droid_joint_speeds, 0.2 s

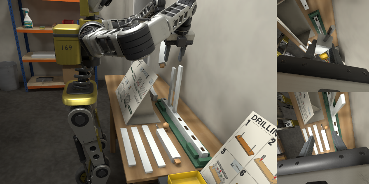R joints 117 70 -94 112 -61 93 138, 372 -253 380, 2 31 -95, 100 -2 2, 51. L joints 89 33 -59 101 -85 98 126, 444 74 395, 14 -35 -93, 81 -49 31, 36. Torso joints 478. Base. Camera 43 -1019 588, 22 88 -41, 98 -21 5

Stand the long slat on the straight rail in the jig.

[-0.20, 0.67, -0.02, 0.13, 0.01, -0.01, -0.59, 0.54, 0.08, 0.06, -0.13, 0.23, -0.26, 0.13, -0.43, 0.77, 0.000, 0.000, 0.000, 0.00]
